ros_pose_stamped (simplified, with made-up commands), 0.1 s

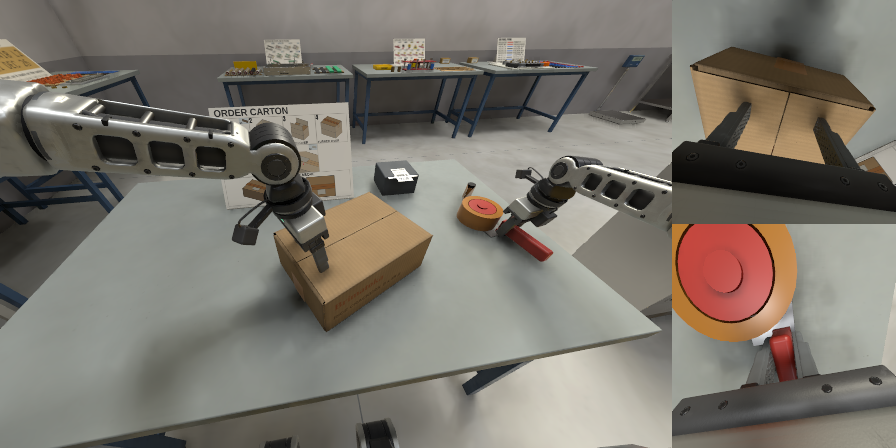R 507 -547 20, 21 4 -98, 20 -98 0, 22. L 416 -2 123, 8 -15 -99, 89 46 0, 80. Base. Head -8 42. Camera 122 -11 452, 74 -10 -67, -14 -99 0
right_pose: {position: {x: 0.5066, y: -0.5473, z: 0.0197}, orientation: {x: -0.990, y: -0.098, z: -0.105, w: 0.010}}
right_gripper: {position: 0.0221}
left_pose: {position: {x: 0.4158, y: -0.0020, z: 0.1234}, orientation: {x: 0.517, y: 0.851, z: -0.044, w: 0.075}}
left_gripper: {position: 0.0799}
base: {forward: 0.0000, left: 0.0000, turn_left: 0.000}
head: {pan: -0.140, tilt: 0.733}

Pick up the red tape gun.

right_pose: {position: {x: 0.5074, y: -0.5474, z: 0.0187}, orientation: {x: -0.989, y: -0.102, z: -0.106, w: 0.010}}
right_gripper: {position: 0.0121}
left_pose: {position: {x: 0.4174, y: -0.0030, z: 0.1165}, orientation: {x: 0.515, y: 0.853, z: -0.045, w: 0.075}}
left_gripper: {position: 0.0798}
base: {forward: 0.0000, left: 0.0001, turn_left: 0.000}
